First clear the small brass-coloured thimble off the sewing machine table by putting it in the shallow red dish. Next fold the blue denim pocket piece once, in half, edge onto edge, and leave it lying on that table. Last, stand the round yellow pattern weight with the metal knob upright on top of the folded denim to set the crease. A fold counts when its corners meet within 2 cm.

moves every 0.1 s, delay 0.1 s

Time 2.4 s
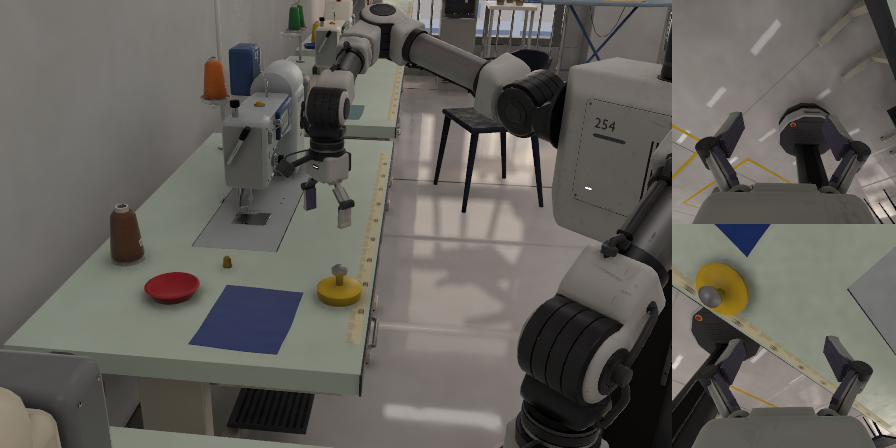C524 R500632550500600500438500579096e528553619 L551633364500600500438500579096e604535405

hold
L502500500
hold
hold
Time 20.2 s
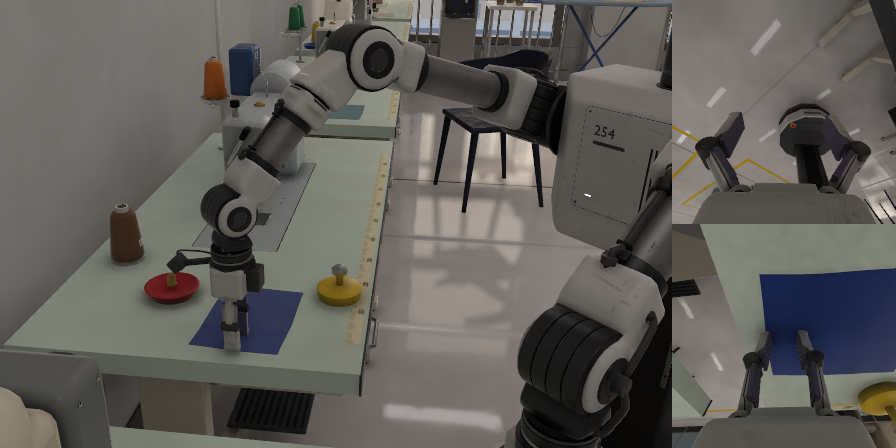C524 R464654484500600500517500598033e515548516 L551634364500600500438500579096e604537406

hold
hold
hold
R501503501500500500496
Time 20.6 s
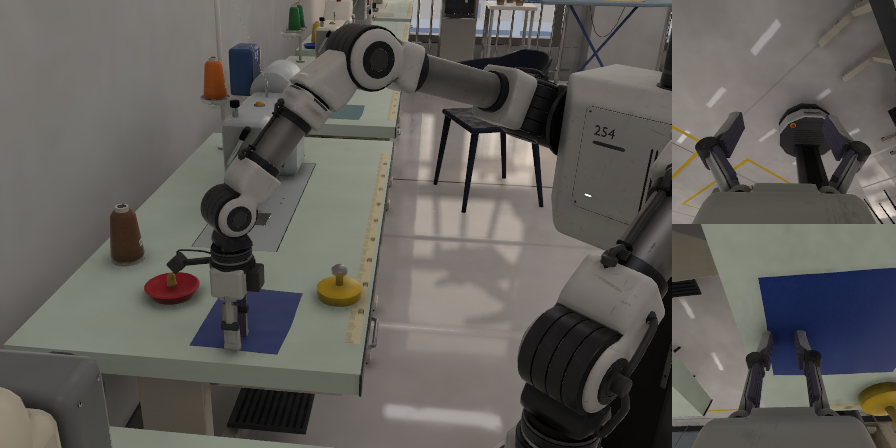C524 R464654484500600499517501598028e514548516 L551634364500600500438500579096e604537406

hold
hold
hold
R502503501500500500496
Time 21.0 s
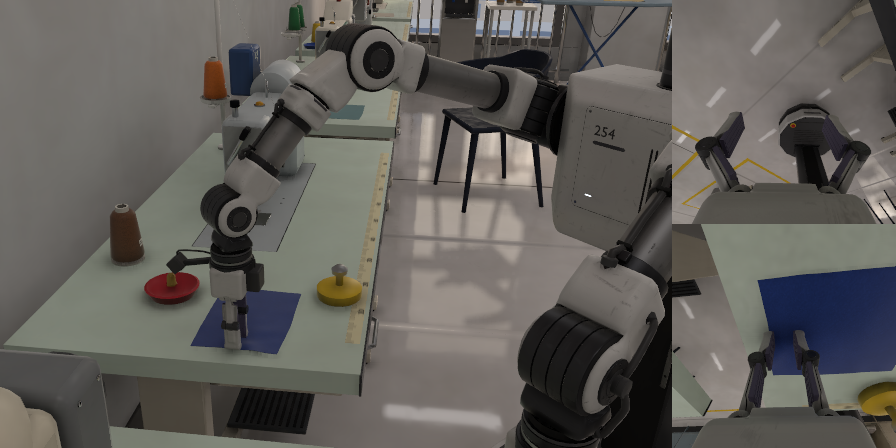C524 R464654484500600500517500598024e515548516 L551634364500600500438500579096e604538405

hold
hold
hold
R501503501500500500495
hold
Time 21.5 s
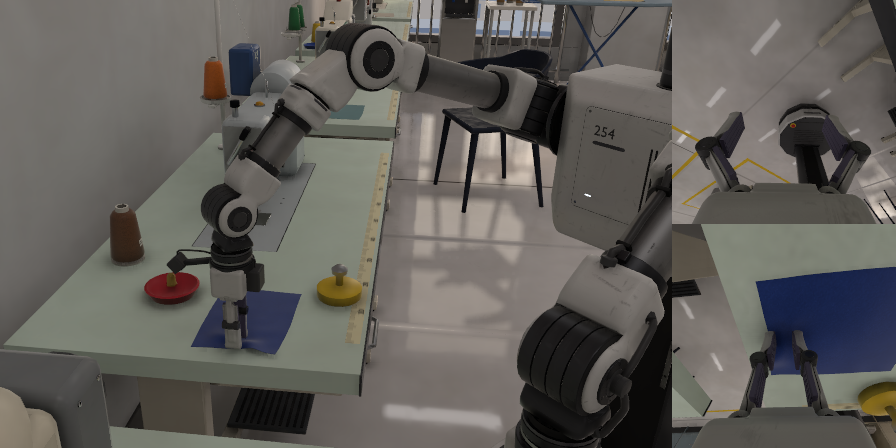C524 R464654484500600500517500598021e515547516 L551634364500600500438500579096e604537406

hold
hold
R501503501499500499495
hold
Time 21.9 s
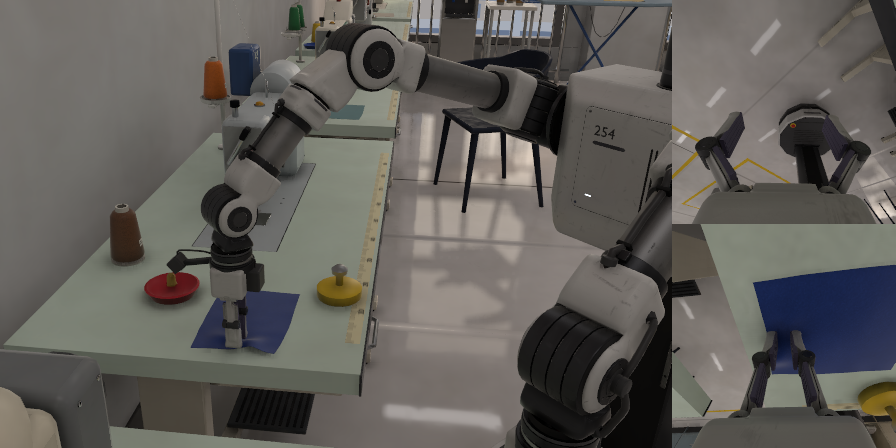C524 R464654484500600500517500598014e515548516 L551634364500600500438500579096e604537406

R502503501500500500500
hold
R501503501500500500496
hold
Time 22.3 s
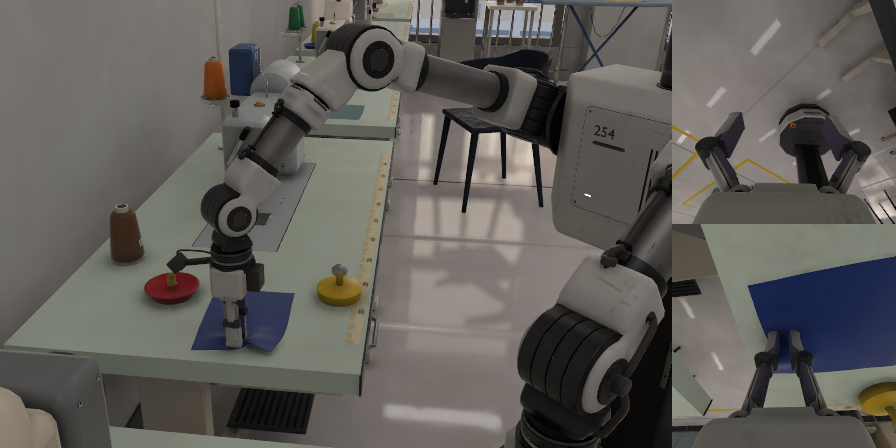C524 R464654484500600499517501598010e514548516 L551634364500600500438500579096e604537406

hold
hold
R501503501500500500497
R501503501500500500497
hold
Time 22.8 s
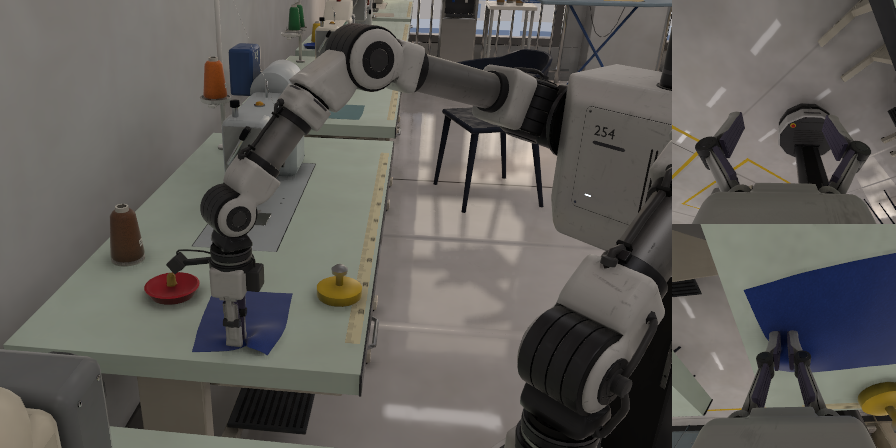C524 R464654484500600499517501598009e514548516 L551634364500600500438500579096e604537406

hold
hold
hold
hold
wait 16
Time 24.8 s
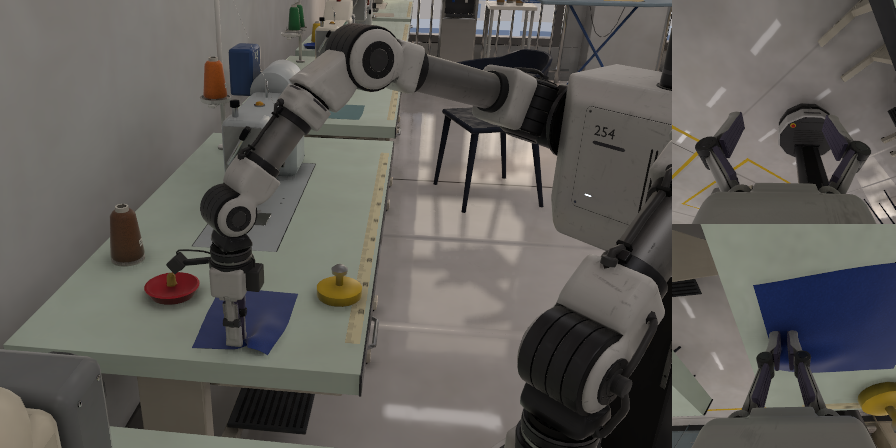C524 R464654484500600499517501598008e514548516 L551634364500600500438500579096e604537406

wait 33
R501501501
R501498501
R501495501
R501492502500500500495
R502488503
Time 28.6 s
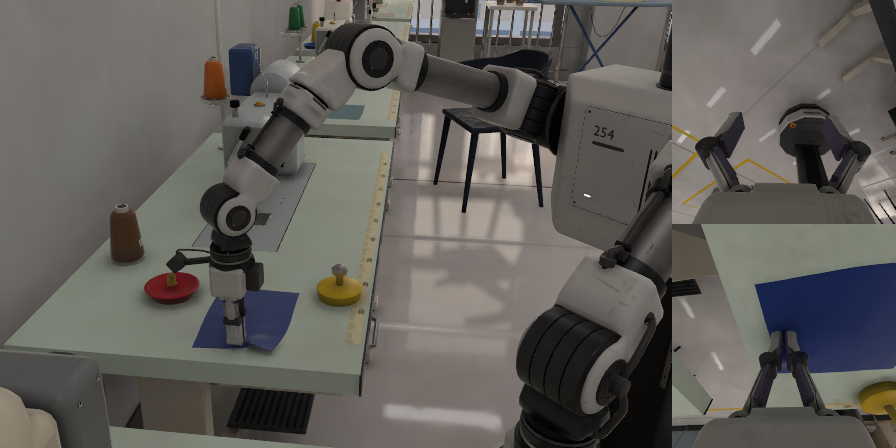C524 R464654484501600499517501598004e515547516 L551634364500600500438500579096e604537406

R503487504498500501500
R502487506496500501500
R501487508495500501500
R502488508495500501500
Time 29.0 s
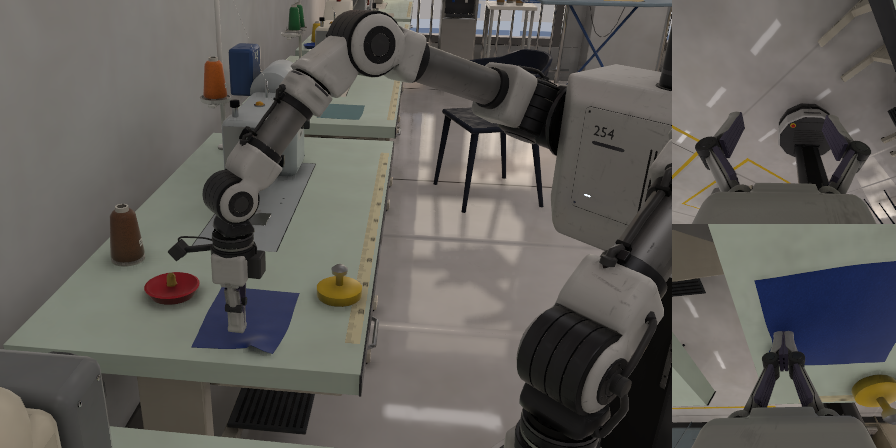C524 R464649485500600496517504598000e515542519 L551634364500600500438500579096e604537406

R503489509496501500500
R502490509496500500500
R502491509495500501500
R502493509495500501500
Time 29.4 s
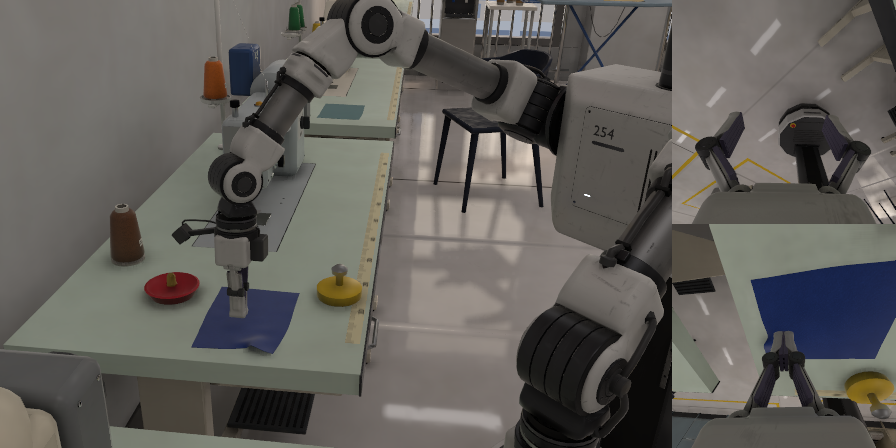C524 R465644489499599489517511598000e515536526 L551634364500600500438500579096e604537406

R502494508496500500500
R502496507497500500500
R502497505
R501497503499500501500
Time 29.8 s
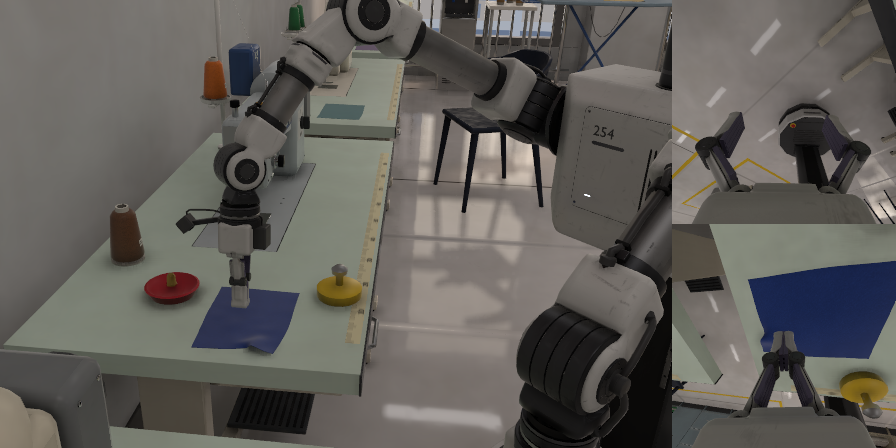C524 R465642492498599483517517597000e515533533 L551634364500600500438500579096e604537406

hold
hold
hold
R502500498502500499514
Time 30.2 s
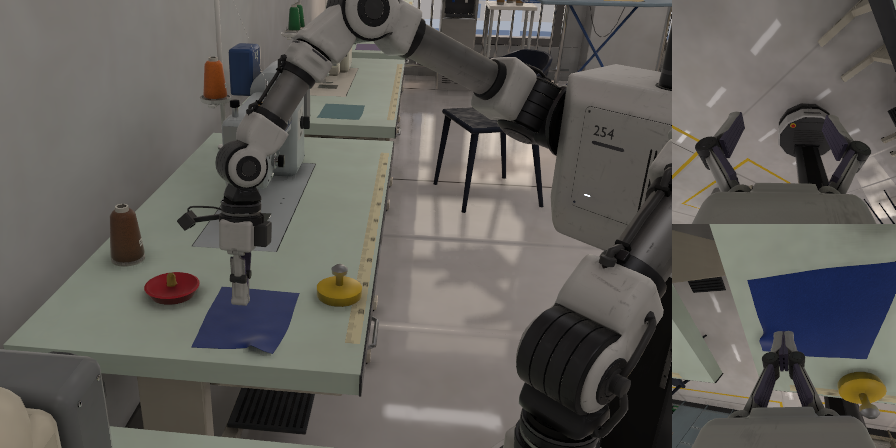C524 R465642493497598482517518597000e515533534 L551634364500600500438500579096e604537406

R502501496503500499526
R502502494504500500500
R502503493505500500528
R502505493506500499500
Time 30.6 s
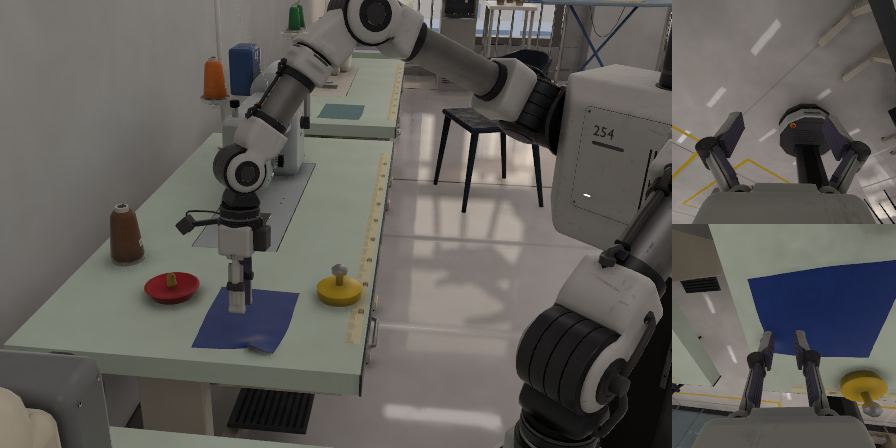C524 R465643491498599487517513598029e515534530 L551634364500600500438500579096e604537406

R502507493506500499515
R501508492505500499500
R501509493505500499503
R502510494504500500500
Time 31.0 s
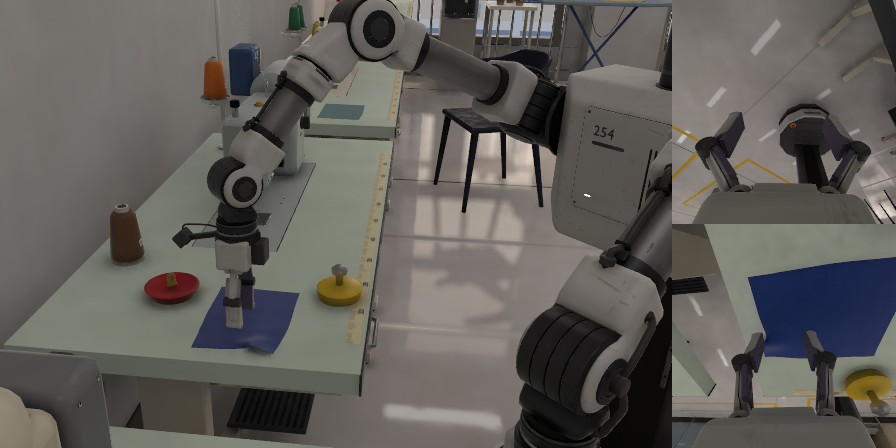C524 R465646487500600495518505598055e516538523 L551634364500600500438500579096e604537406

R502510495503500500500
R502509496503500500500
R501509497
R501508498501500500500
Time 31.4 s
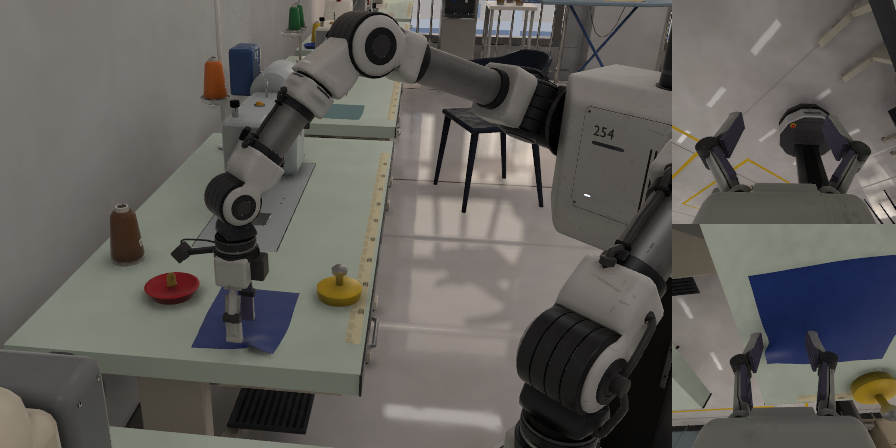C524 R466651485501600501518499598055e516543517 L551634364500600500438500579096e604537406

R502508499501500500500
R502506499
R501504500
R501503500
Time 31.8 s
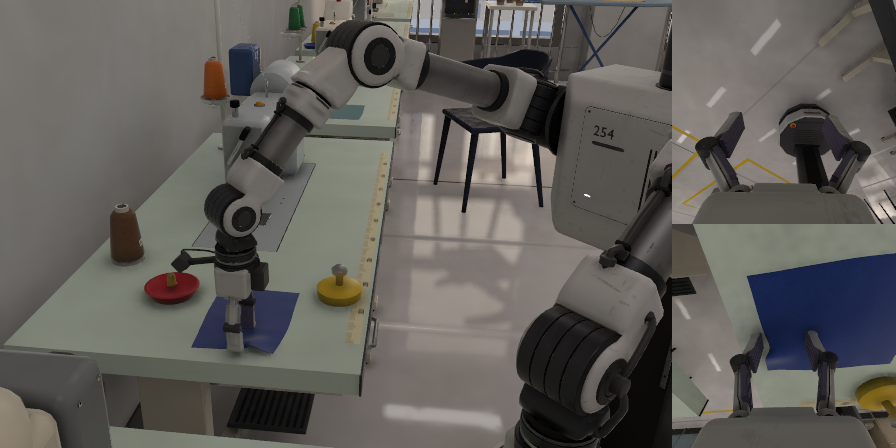C524 R466654484501600502518498598055e515546515 L551634364500600500438500579096e604537406

R501502500
R501502500
R501502501
hold
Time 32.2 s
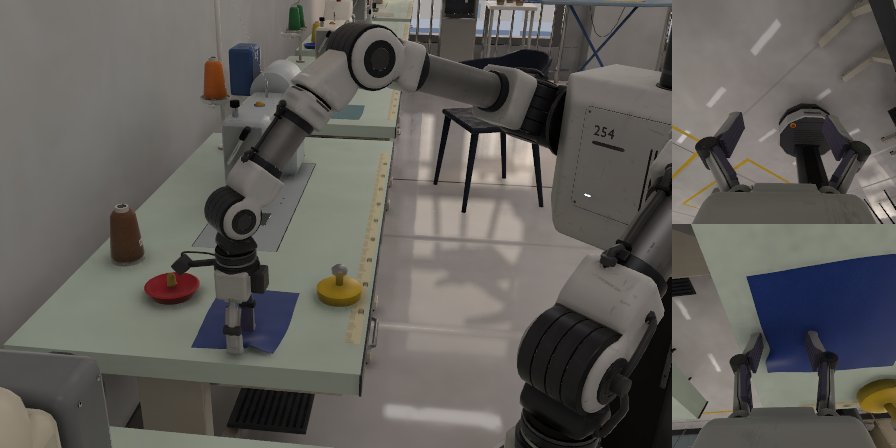C524 R466655484501600502518498598055e515547515 L551634364500600500438500579096e604537406

hold
R501502501500500500496
R501501501
hold
hold
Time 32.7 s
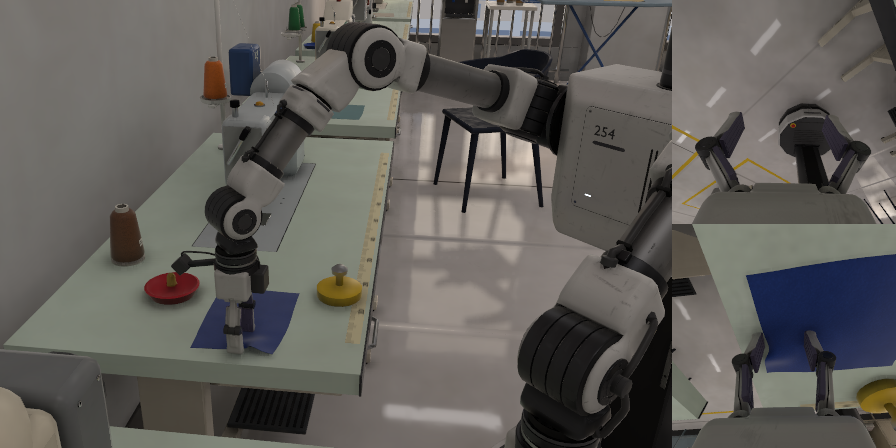C524 R466655484500600502517498598051e515547515 L551634364500600500438500579096e604537406

R501501501500500500495
hold
hold
hold
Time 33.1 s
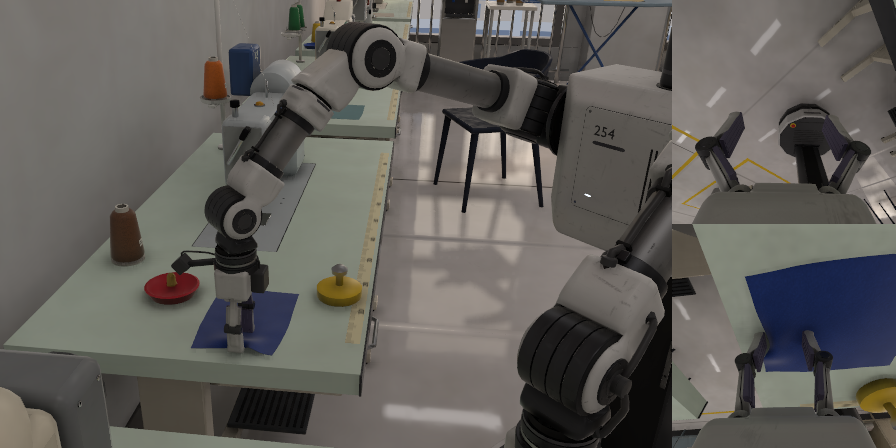C524 R466655484500600502517498598047e515547515 L551634364500600500438500579096e604537406

R501501501499500500495
hold
hold
hold
R501502501500500500496
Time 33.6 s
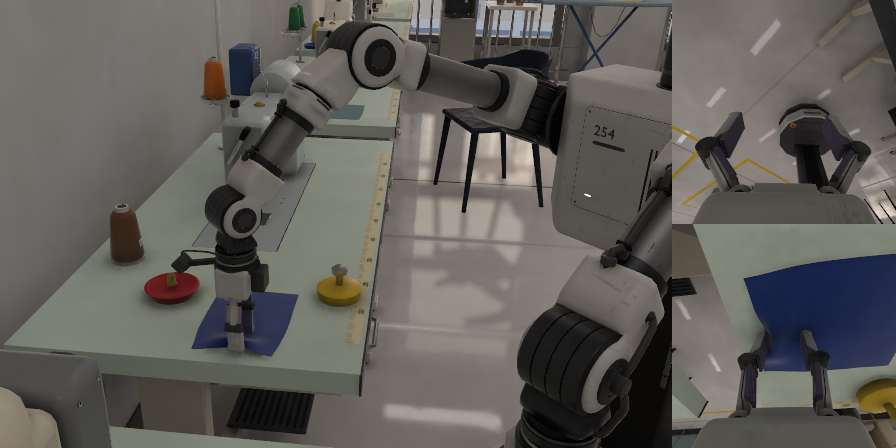C524 R466654484500600502517498598042e515547515 L551634364500600500438500579096e604537406

hold
hold
hold
R501502501499500500496
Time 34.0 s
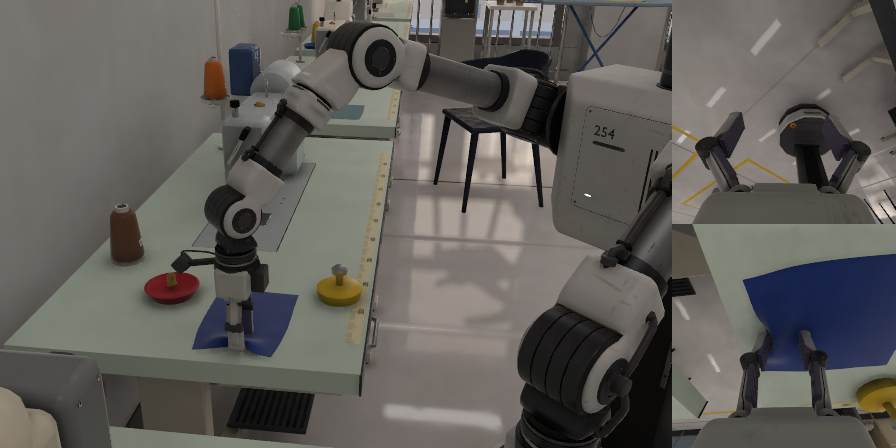C524 R466654484500600502517498598038e515547515 L551634364500600500438500579096e604537406

hold
hold
hold
R501502501500500500496
hold
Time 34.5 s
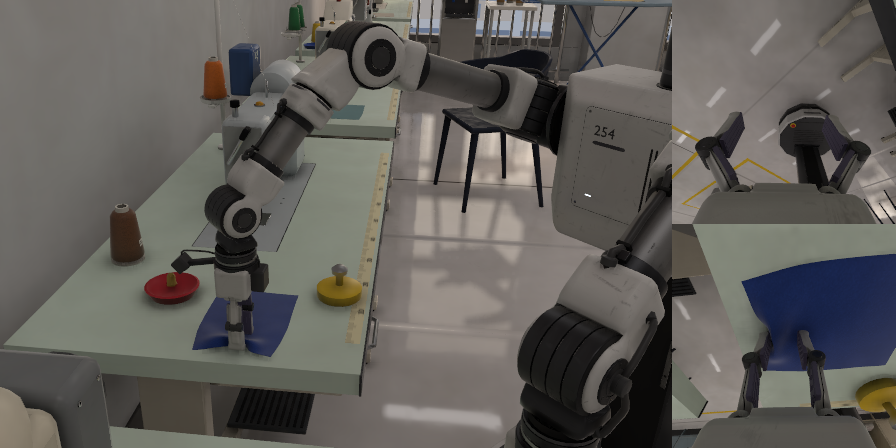C524 R466654485500600502517498598035e515547515 L551634364500600500438500579096e604537406

hold
hold
R501502500499500500495
hold
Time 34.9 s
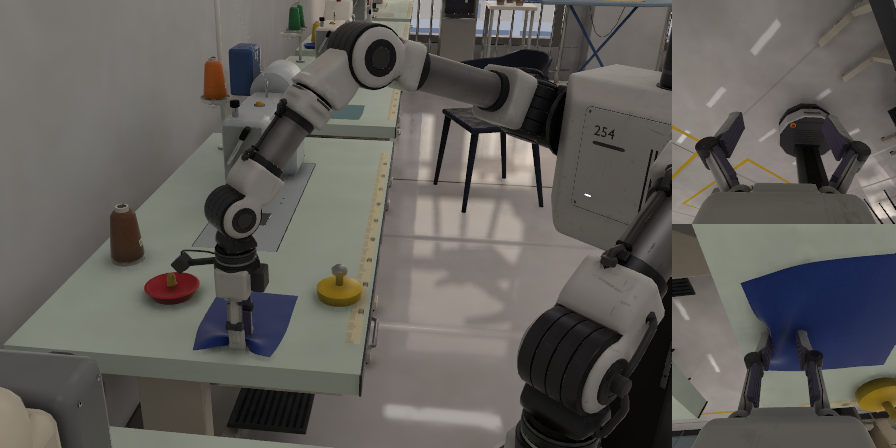C524 R466654485500600502517498598028e515547515 L551634364500600500438500579096e604537406

hold
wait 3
R501502501499500500496
hold
hold
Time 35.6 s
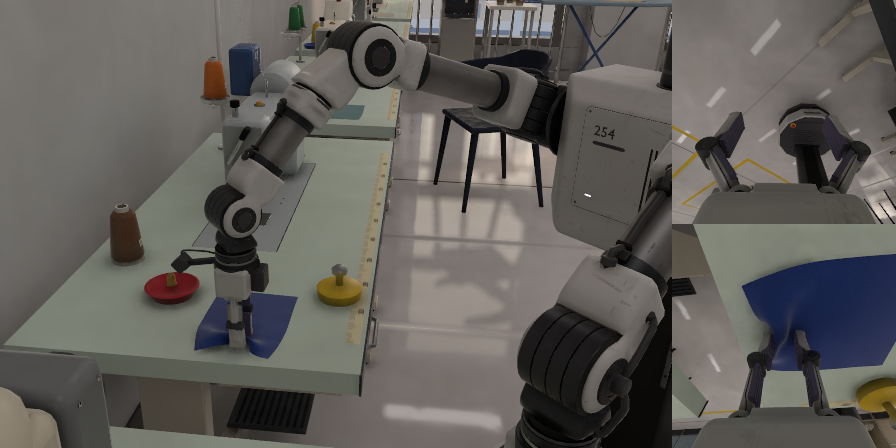C524 R466654485500600502517498598023e515547515 L551634364500600500438500579096e604537406

hold
R501502501500500500496
hold
hold
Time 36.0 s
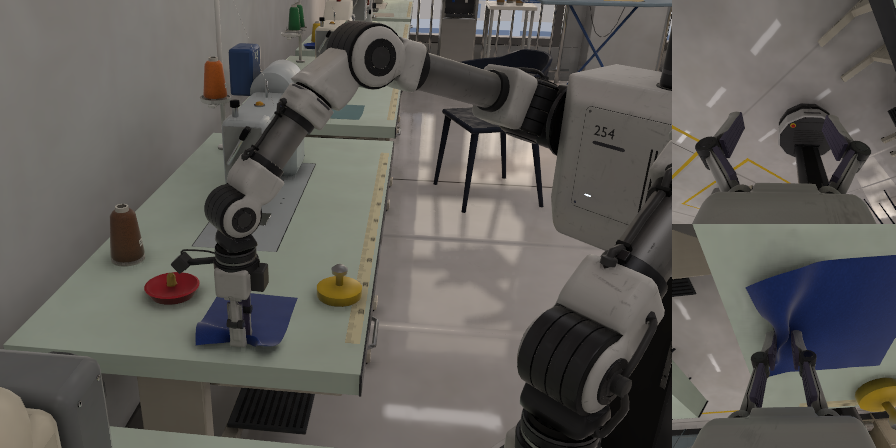C524 R466654485500600502517498598019e515547515 L551634364500600500438500579096e604537406

hold
R501502500499500500496
hold
hold
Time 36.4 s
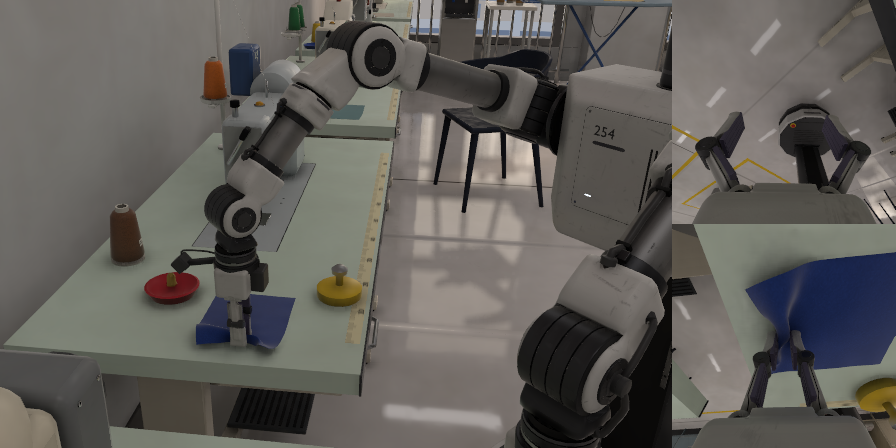C524 R466654484500600502517498598015e515547515 L551634364500600500438500579096e604537406

hold
R501502501500500500496
hold
hold
hold
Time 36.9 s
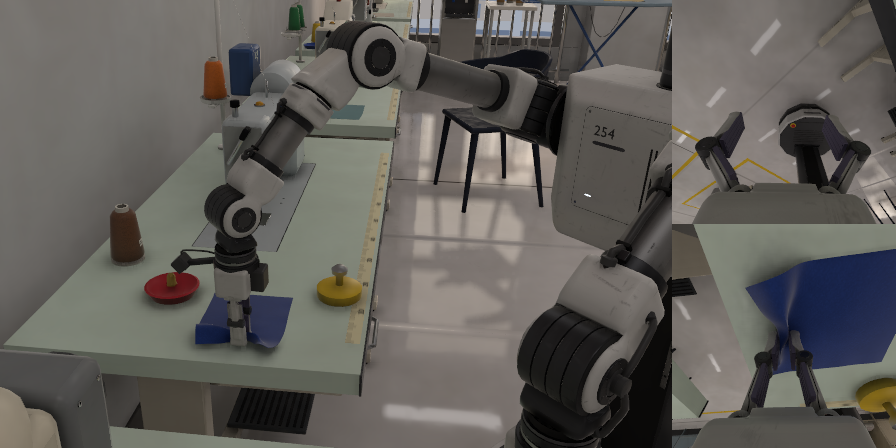C524 R466654484500600502517498598012e515547515 L551634364500600500438500579096e604537406

R502502501500500500496
hold
R501502501
hold
R501503501500500499497
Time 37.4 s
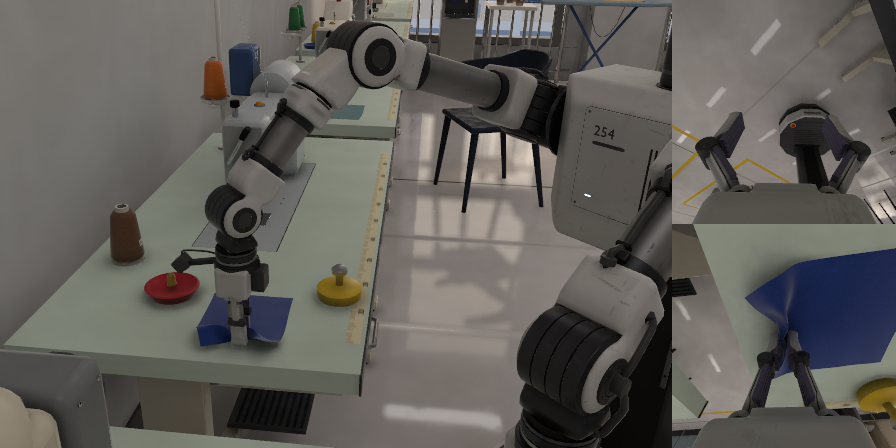C524 R466654484500600502517498598008e515547515 L551634364500600500438500579096e604537406

hold
R501503501500500500505
hold
R501503501500500500495
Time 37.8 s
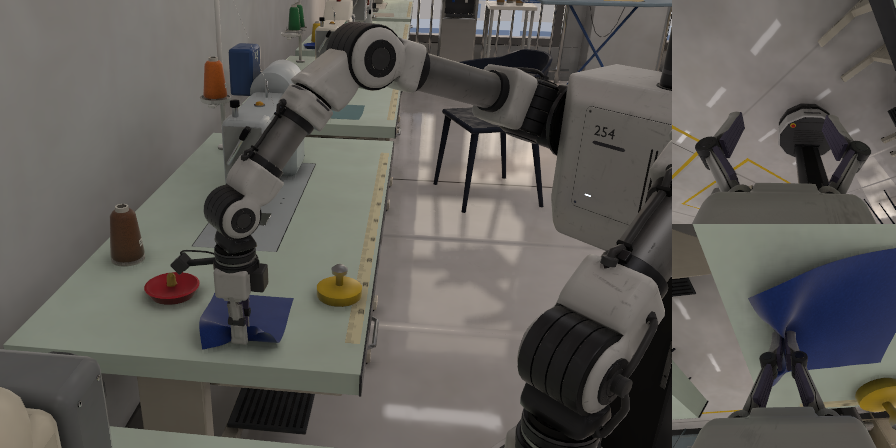C524 R466654484501600502517498598004e515547515 L551634364500600500438500579096e604537406

hold
hold
hold
hold
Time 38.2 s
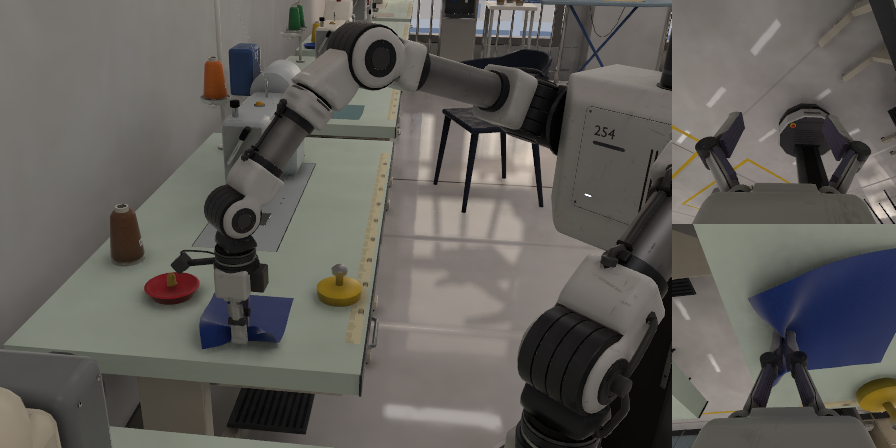C524 R466654484500600502517498598002e515547515 L551634364500600500438500579096e604537406

hold
hold
hold
hold
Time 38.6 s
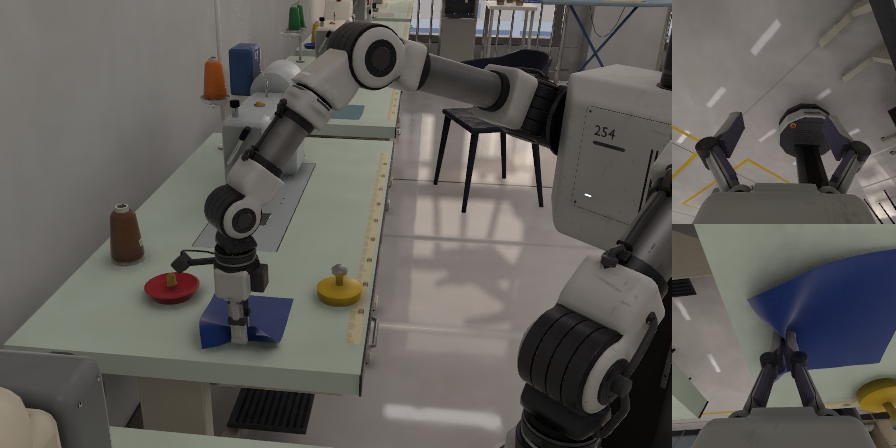C524 R465654484500600502517498598001e515547515 L551634364500600500438500579096e604537406

hold
hold
hold
hold
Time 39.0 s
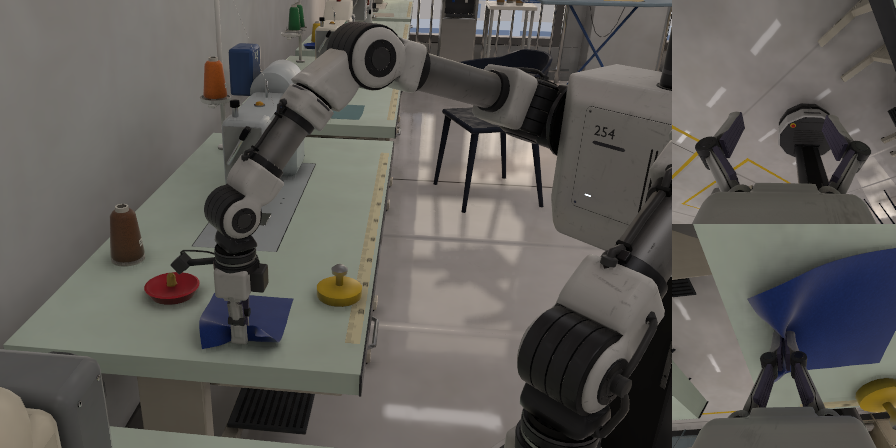C524 R465654484500600502517498598002e515547515 L551634364500600500438500579096e604537406

hold
hold
hold
hold
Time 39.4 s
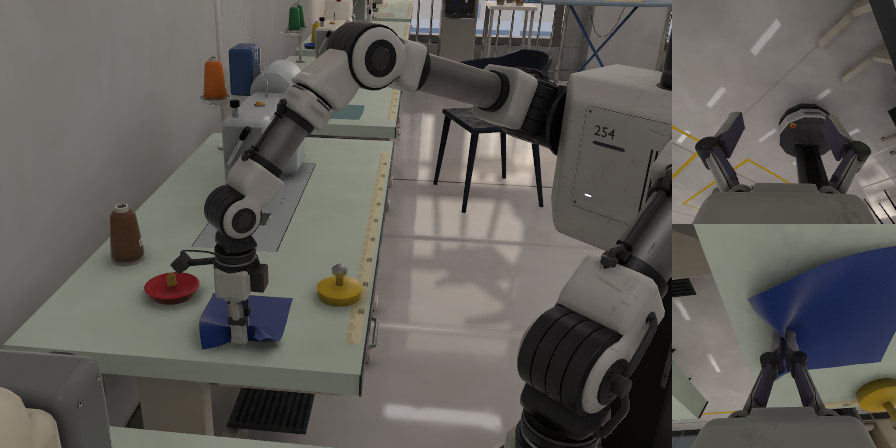C524 R465654484500600502517498598002e515547515 L551634364500600500438500579096e604537406

hold
hold
hold
hold
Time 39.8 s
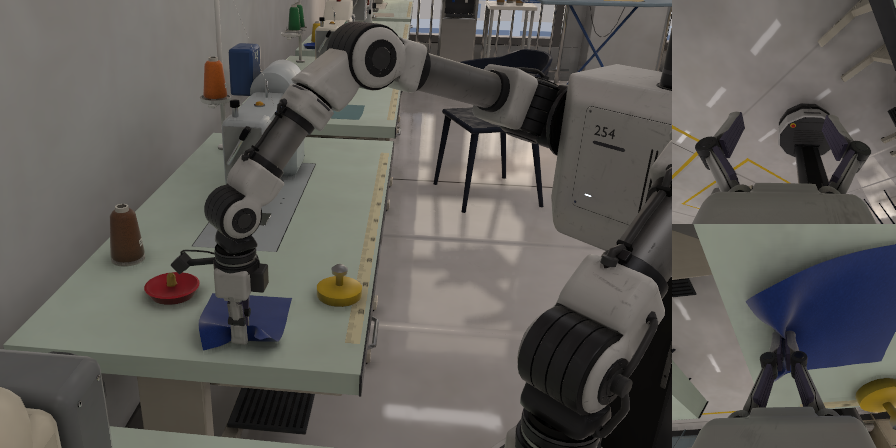C524 R466654484500600502517498598002e515547515 L551634364500600500438500579096e604537406

hold
hold
hold
hold
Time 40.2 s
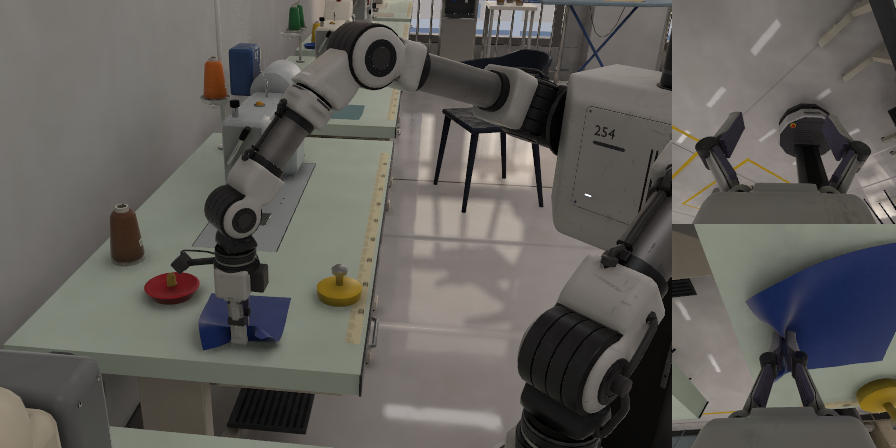C524 R465654484500600502517498598002e515547515 L551634364500600500438500579096e604537406

hold
hold
hold
hold
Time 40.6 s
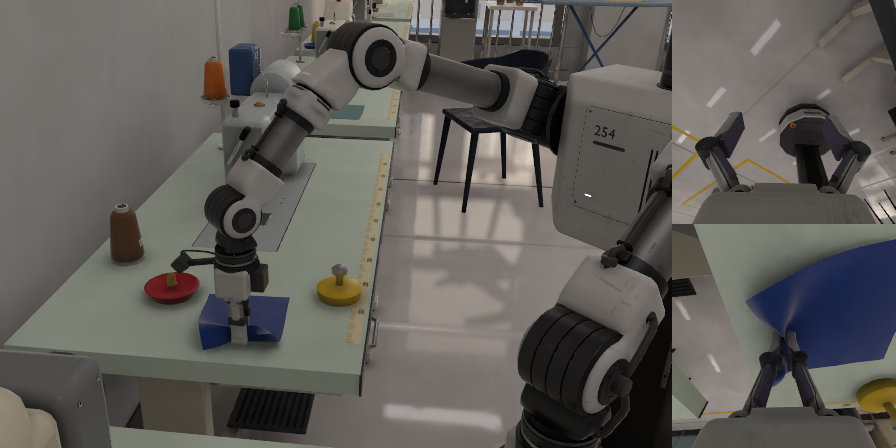C524 R465654484500600502517498598003e515547515 L551634364500600500438500579096e604537406

hold
hold
hold
hold
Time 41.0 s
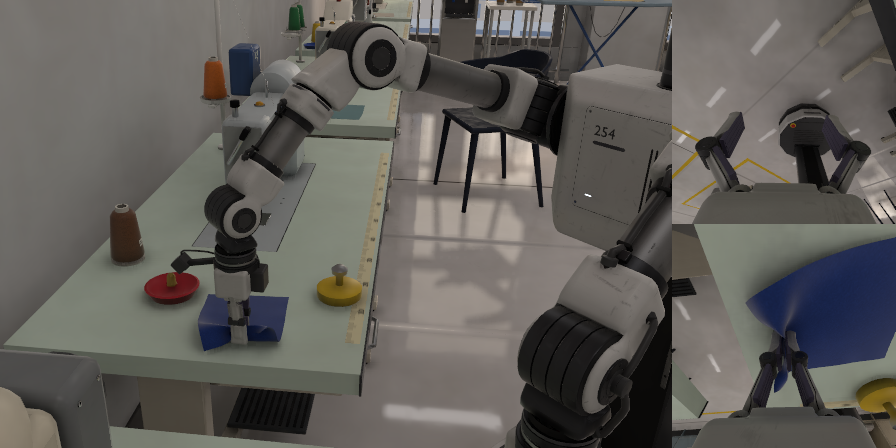C524 R466654484500600502517498598003e515547515 L551634364500600500438500579096e604537406

hold
hold
hold
hold
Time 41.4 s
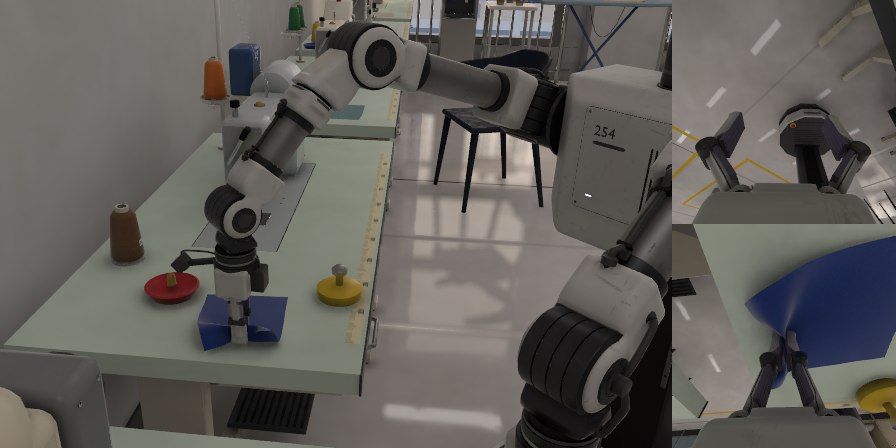C524 R466654484500600502517498598002e515547515 L551634364500600500438500579096e604538406

hold
hold
hold
hold
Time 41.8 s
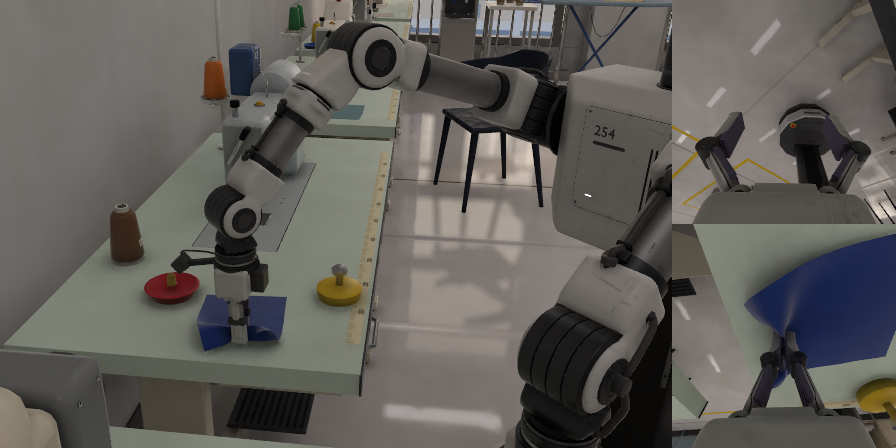C524 R466654484500600502517498598002e515547515 L551634364500600500438500579096e604538406

R502500501499500499500
R502496502
R501492503498500500500
R501488503497500501500
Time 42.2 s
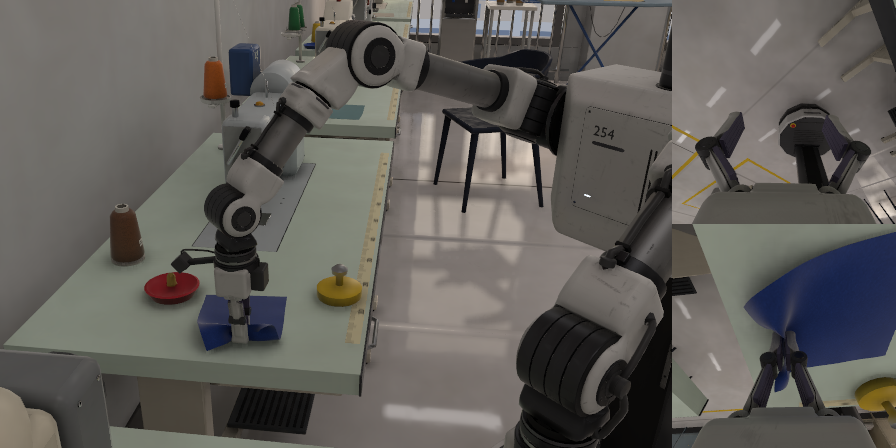C524 R466654485501600501517499598002e515546516 L551634364500600500438500579096e604538406

R502487504496500501500
R502487505496500501500
R501489507494500501500
R500489508492500501500
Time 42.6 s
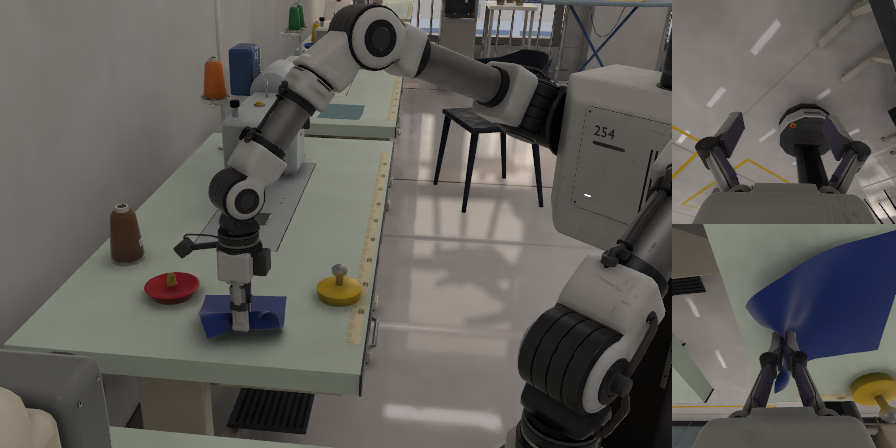C524 R466648486499600495517505598002e515541520 L551634364500600500438500579096e604537406

R500490509492501501500
R501492509492501501500
R502493509492500501500
R502493509492500501500
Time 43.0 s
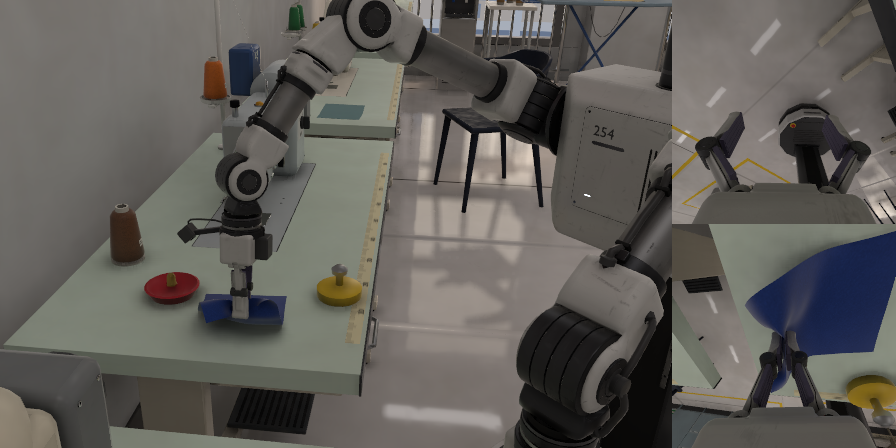C524 R466645490498599483518517597002e515536529 L551634364500600500438500579096e604537406

R502494508493500502500
R502495507493500502500
R501496507493500501500
R501497507494500501500
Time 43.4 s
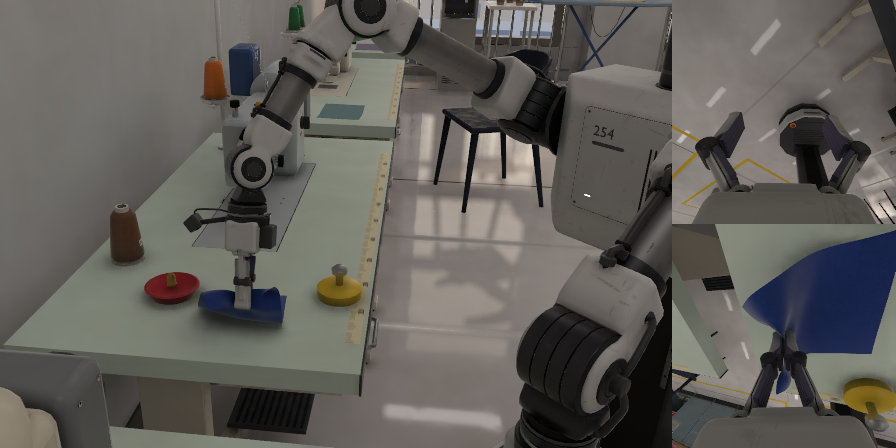C524 R466643493495596472517528594002e514532538 L551634364500600500438500579096e604537406

R501497506494500501500
R501498506495500501500
R502499505496500500500
R501498504497500500500
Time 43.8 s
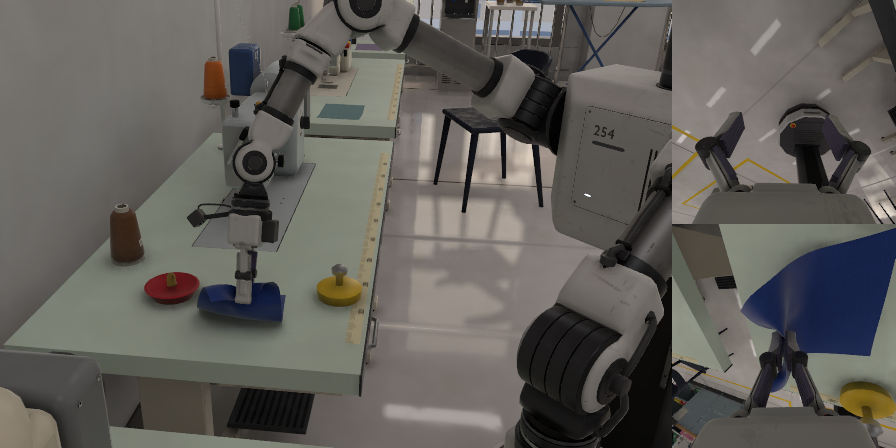C524 R467642496494593465517536592002e513532545 L551634364500600500438500579096e604537406

hold
R501499501
hold
hold
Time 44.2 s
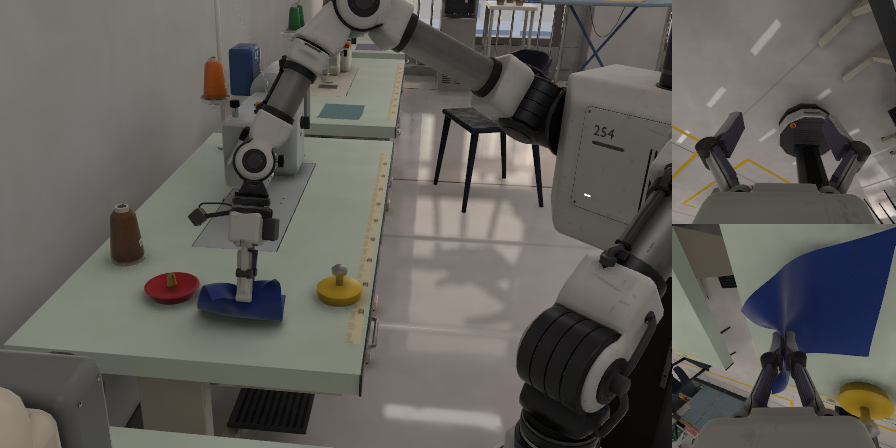C524 R467642496494593463517538591001e512532548 L551634364500600500438500579096e604537406

hold
hold
hold
hold
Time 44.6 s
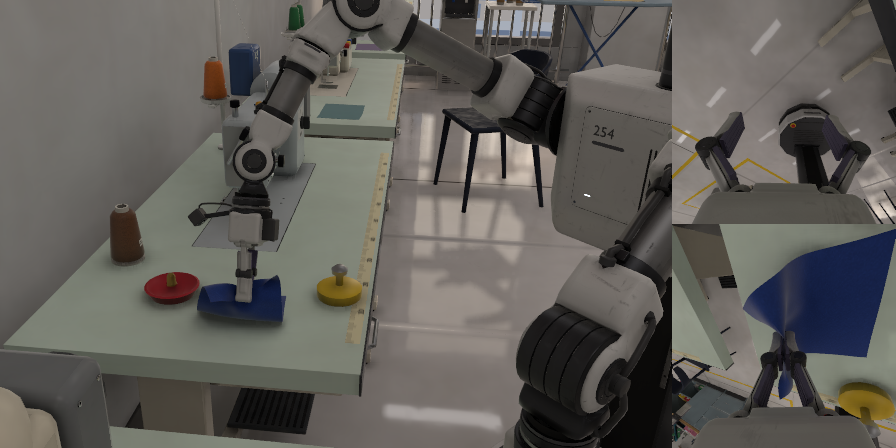C524 R466642496494593463517538591001e512532548 L551634364500600500438500579096e604537406

R501500501
hold
hold
hold
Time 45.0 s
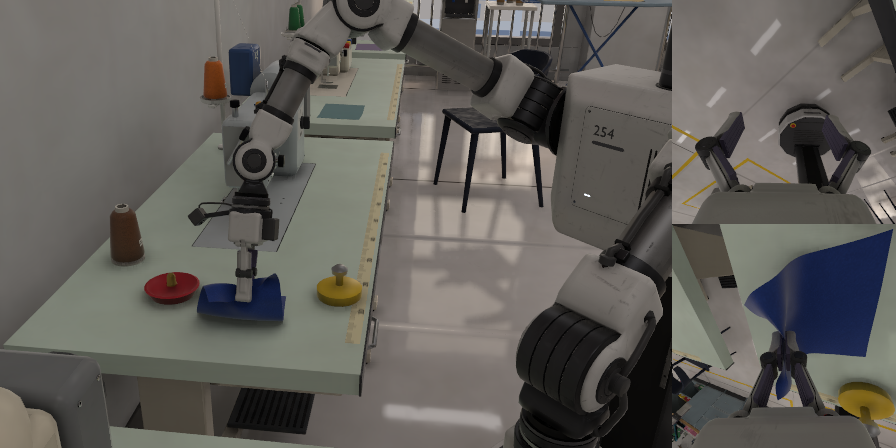C524 R466642496494593463517538591002e512532547 L551634364500600500438500579096e604537406

hold
hold
hold
hold
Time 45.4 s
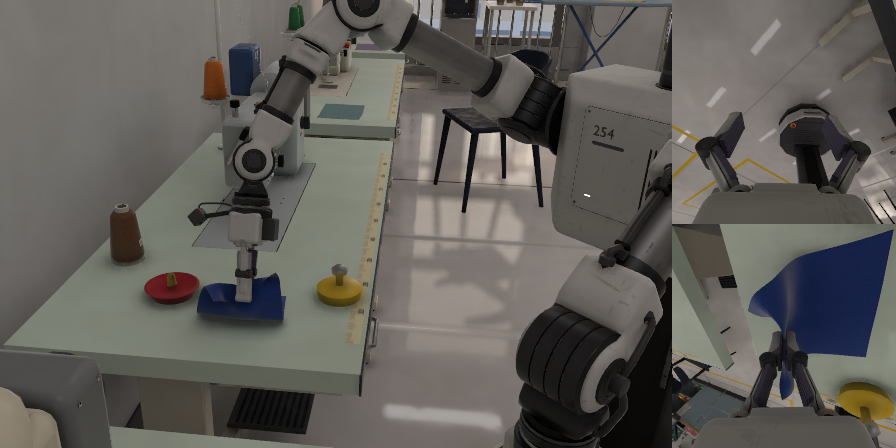C524 R466642496494593463517538591002e512532547 L551634364500600500438500579096e604537406

hold
hold
hold
hold
